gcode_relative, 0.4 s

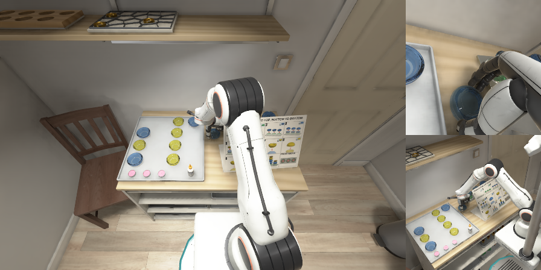R 708 81 22, 1 -1 -100, 76 -64 1, 75, tips 21 16 176, 34 113 178, 9 113 178, -14 58 84, -30 58 76. Base. Head 0 50. Camera 19 157 828, 64 0 -77, 0 -100 0

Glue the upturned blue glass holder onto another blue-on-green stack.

G91 G1 X0.0 Y-0.3 Z2.0 A0.0 B0.0 C0.0 S60.4
M100 (ring) -0.9 0.7 -2.4
M100 (little) -0.4 0.8 -1.8
